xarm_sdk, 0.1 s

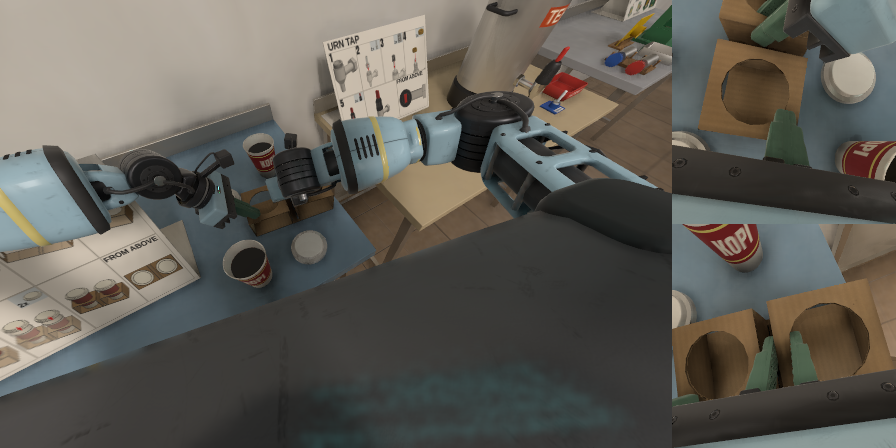R 548 -41 65, 55 5 -83, 6 -100 -2, 16. L 502 63 78, 3 -53 -85, -100 -4 -1, 0. Base. Head -19 59. Camera 155 -23 522, 49 -17 -86, -33 -94 0
right.set_servo_cartesian([547.7, -41.3, 65.3, -179.0, -33.6, 2.8])
right.set_gripper_position(121)
left.set_servo_cartesian([502.2, 63.2, 78.0, -179.4, -32.1, -87.9])
left.set_gripper_position(0)
base.move(0.0, 0.0, 0.0)
head.move(-19.5, 58.9)

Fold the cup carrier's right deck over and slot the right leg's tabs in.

right.set_servo_cartesian([548.7, -38.4, 63.3, -179.1, -33.4, 2.5])
right.set_gripper_position(90)
left.set_servo_cartesian([500.5, 63.6, 70.0, -180.0, -31.7, -87.6])
base.move(0.0, 0.1, 0.0)
head.move(-19.4, 58.9)
